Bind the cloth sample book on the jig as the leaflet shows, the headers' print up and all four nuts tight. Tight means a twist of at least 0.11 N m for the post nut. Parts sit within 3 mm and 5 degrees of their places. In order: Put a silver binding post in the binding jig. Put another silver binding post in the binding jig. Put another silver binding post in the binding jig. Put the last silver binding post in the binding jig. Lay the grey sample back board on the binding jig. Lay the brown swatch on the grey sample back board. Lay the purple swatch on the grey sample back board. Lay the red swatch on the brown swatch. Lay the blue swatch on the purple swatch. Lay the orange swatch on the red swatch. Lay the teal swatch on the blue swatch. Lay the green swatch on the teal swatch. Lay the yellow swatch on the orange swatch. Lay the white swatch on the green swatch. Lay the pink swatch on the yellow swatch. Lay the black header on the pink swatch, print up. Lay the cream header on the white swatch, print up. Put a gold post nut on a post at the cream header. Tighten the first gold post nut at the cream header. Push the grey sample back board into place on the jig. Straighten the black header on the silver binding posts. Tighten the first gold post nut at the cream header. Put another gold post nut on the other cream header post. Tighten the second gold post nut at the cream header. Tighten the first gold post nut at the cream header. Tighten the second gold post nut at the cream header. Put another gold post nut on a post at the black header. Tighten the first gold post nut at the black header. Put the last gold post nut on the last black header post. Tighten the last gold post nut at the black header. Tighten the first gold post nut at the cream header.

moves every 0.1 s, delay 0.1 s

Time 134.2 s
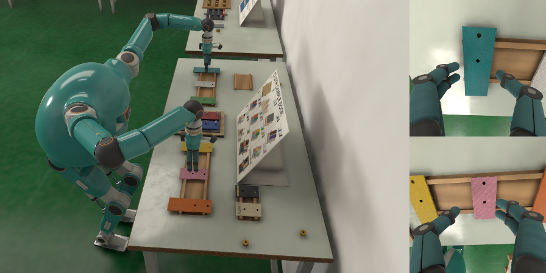C540 R488725479500600501493501400065t500458645i512540646m488540646e427675437 L501732680500600500494500400066t500542645i512459647m488459647e427674691

R497503456
R497503455
R497503455e482499491
R497502456
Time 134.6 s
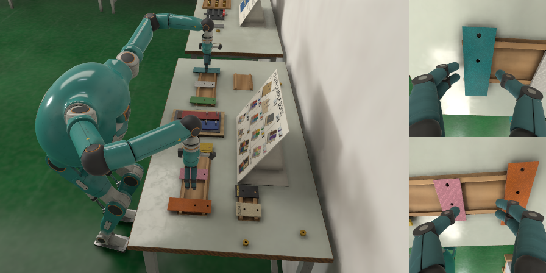C540 R486727459500600501493501400065t500458645i512540646m488540646e418677431 L501732680500600500494500400066t500542645i512459647m488459647e427674691

R497502458
R497506469
R499509481
R500510486
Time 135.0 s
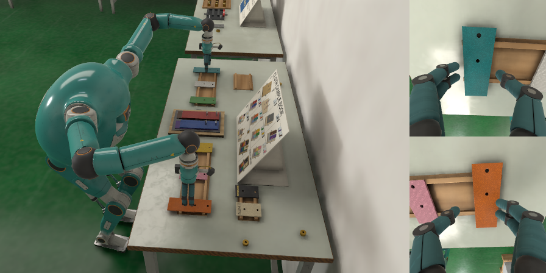C540 R485729443500600501493501400065t500458645i512540646m488540646e412677428 L501732680500600500494500400066t500542645i512459647m488459647e427674691

R499511488
R499507492
hold
hold
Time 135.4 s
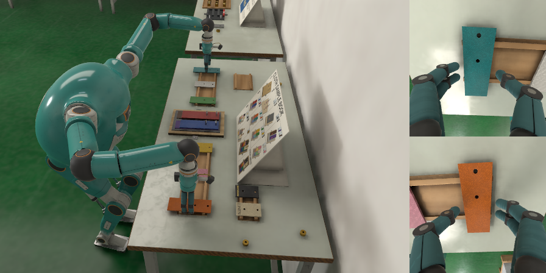C540 R485732439500600500493500400065t500458645i512540646m488540646e411679427 L501732680500600500494500400066t500542645i512459647m488459647e427674691

hold
hold
R500502501 L500502500
R501505501 L500505500
R501506501 L500506500
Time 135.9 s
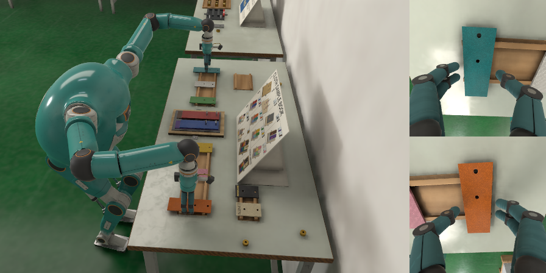C540 R485733439500600500493500400065t500458645i512540646m488540646e411679427 L501732680500600500494500400066t500542645i512459647m488459647e427674691

R500505500 L499505500
R499504500 L499505500
R500504500 L500505501
R501504500 L500506500
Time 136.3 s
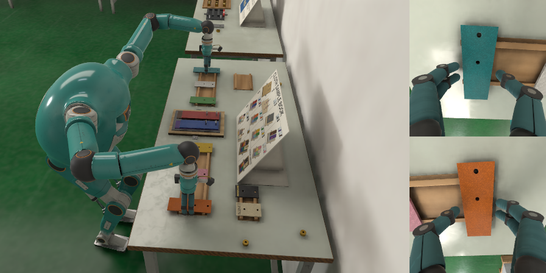C540 R485735439500600500493500400065t500458645i512540646m488540646e411679427 L501735680500600500494500400066t500542645i512459647m488459647e427674691

R501505500 L500505500
L500503500
hold
hold
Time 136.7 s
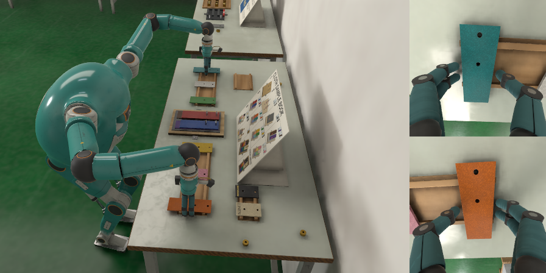C540 R485736439500600500493500400065t500458645i512540646m488540646e411680427 L501737680500600500494500400066t500542645i512459647m488459647e427674691

hold
Rt500505500i500495500m500495500 Lt500495500i500505500m500505500
hold
Rt500505500i500495500m500495500 Lt500495500i500505500
Rt500505500i500495500m500495500 Lt500495500i500505500m500505500
Rt500503500i500498500m500498500 Lt500498500i500502500m500502500
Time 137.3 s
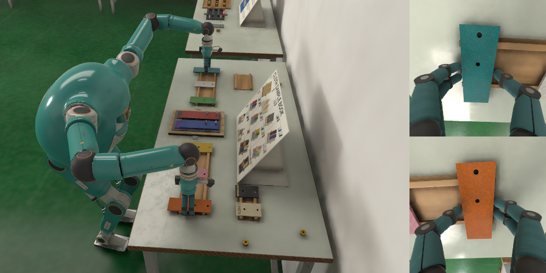C540 R485736439500600500493500400056t500463645i512536646m488536646e411680427 L501737680500600500494500400057t500537645i512463647m488463647e427674691

Rt500506499i500495500m500496500 Lt500494499i500505499m500505499
Rt500510498i500493499m500493499 Lt500490498i500508498m500508498
Rt500511498i500492499m500492499 Lt500489498i500509499
Rt500512498i500491499m500491499 Lt500488498i500509499m500509499
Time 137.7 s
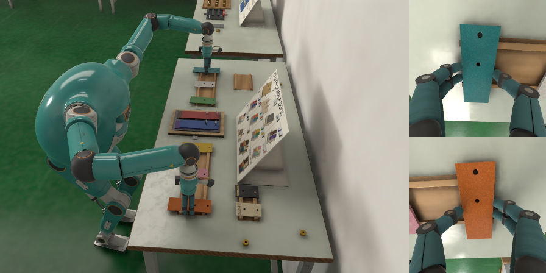C540 R485736439500600500493500400052t500465645i512534646m488534646e411680427 L501737680500600500494500400052t500535645i512466646m488466646e427674691

Ri500490499
hold
hold
R499498500 L500497500
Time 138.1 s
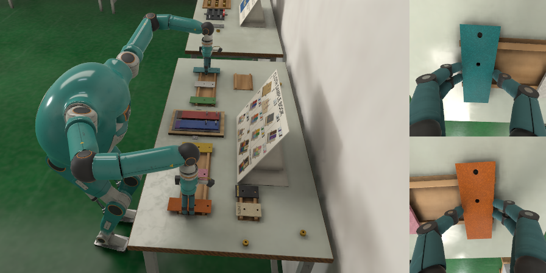C540 R485736439500600500493500400051t500466645i512534647m488534647e411680427 L501737680500600500494500400051t500534645i512466647m488466647e427674691

R499495500 L500495501
R500494500 L500494501
R500494501 L500494501
R500487501 L500488500
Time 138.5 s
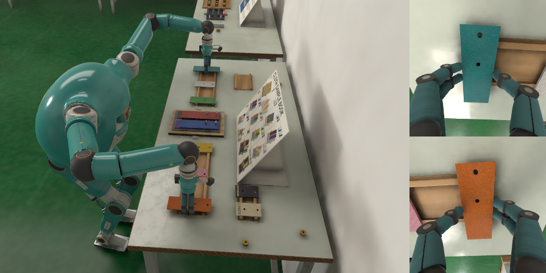C540 R485734439500600500493500400051t500466645i512534647m488534647e411680427 L501735681500600500494500400051t500534645i512466647m488466647e427674691

R500481500 L499480498
R500487500 L498473489
R499496500500500501500 L499472476
R500500500 L499482465
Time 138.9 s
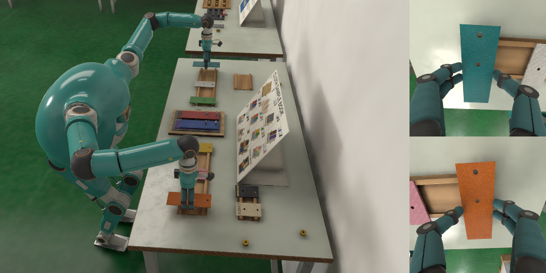C540 R485729439500600500493500400051t500466645i512534647m488534647e411678428 L500725677500600500494500400051t500534645i512466647m488466647e427673691

L499494458
L499499455
L499500455
L498501454
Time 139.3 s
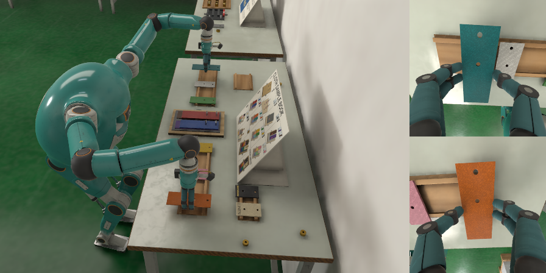C540 R485729439500600500493500400051t500466645i512534647m488534647e411678428 L500722659500600501494501400051t500534645i512466647m488466647e431674689

L498502454
L498501455
L498500455
L499500455
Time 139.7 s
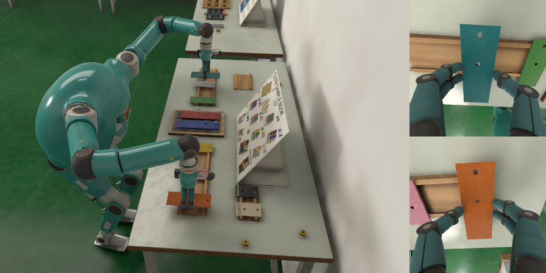C540 R485729439500600500493500400051t500466645i512534647m488534647e411678428 L499722639500600501494501400051t500534645i512466647m488466647e440676686

L499500456e526501484
Re499497501 L498500457
L497500456
L498501456
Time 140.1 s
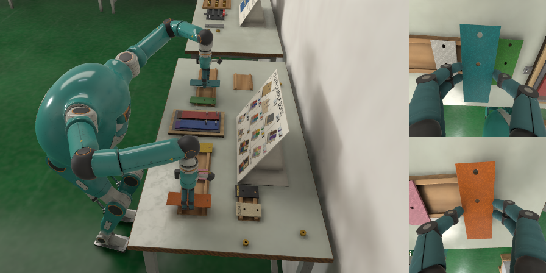C540 R485729439500600500493500400051t500466645i512534647m488534647e411678428 L498722619500600501494501400051t500534645i512466647m488466647e452677679

L499501455499500500500
L498500455
L498499455
L498500455
